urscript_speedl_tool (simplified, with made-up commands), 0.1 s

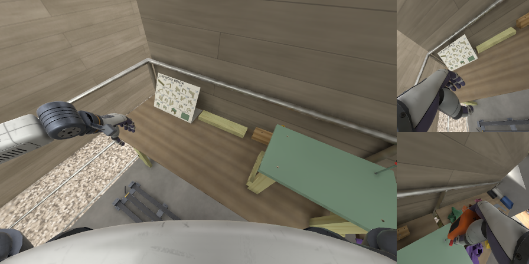R 718 370 202, 9 99 13, 100 -9 1, 37, tips 12 16 127, 21 67 127, 2 68 129, -10 41 57, -22 41 52. L -289 433 318, 0 100 0, -26 0 -97, 54, tips 15 -13 125, 21 -81 126, 4 -82 125, -13 -81 122, -27 -84 109. Base. Head 0 52. Camera 845, 0 79 62, 100 0 0

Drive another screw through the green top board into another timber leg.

right: speedl(in_tool([-0.003, -0.001, 0.020, 0.00, 0.00, 0.00]), a=5)
right: rq_move(197)
right: set_thumb([0.000, 0.000, 0.000])
right: set_index([0.000, 0.000, 0.000])
right: set_middle([0.000, 0.000, 0.000])
right: set_ring([0.000, 0.000, 0.000])
right: set_little([0.000, 0.000, 0.000])
left: speedl(in_tool([0.000, 0.000, 0.000, 0.00, 0.00, 0.00]), a=5)
left: rq_move(113)
left: set_thumb([0.000, 0.000, 0.000])
left: set_index([0.000, 0.000, 0.000])
left: set_middle([0.000, 0.000, 0.000])
left: set_ring([0.000, 0.000, 0.000])
left: set_little([0.000, 0.000, 0.000])
set_base([0.000, 0.000, 0.00])
set_head([0.00, 0.00])
